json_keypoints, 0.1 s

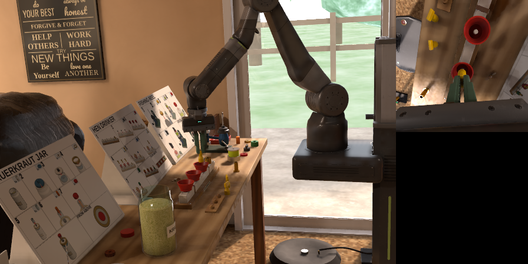R 482 195 927, -1 0 -100, 90 45 -1, 6. Base. Camera -114 1857 1409, 33 -92 -23, -94 -32 -7
{"arm": {"points": [482.5, 195.3, 1046.9, 470.1, 188.9, 927.0, 493.3, 200.5, 926.8]}, "base": [0.0, 0.0, 0.000]}

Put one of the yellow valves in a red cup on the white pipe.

{"arm": {"points": [481.7, 194.0, 1047.2, 472.4, 189.6, 927.2, 490.4, 198.6, 927.2]}, "base": [0.0, -0.2, 0.000]}
